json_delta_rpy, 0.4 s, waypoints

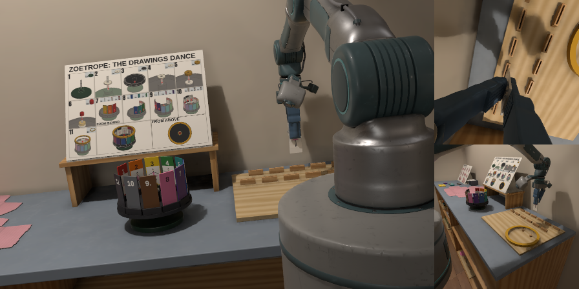R 765 42 867, 0 0 -100, -100 -1 0, 2. Base. Camera -696 223 1213, 97 4 -23, 1 -99 -11

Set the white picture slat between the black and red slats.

{"arm": {"position": {"x": -0.1, "y": 1.1, "z": 50.9}, "grip": 0.00}, "base": {"forward": 0.1, "left": 0.1, "turn_left": 0.0}}
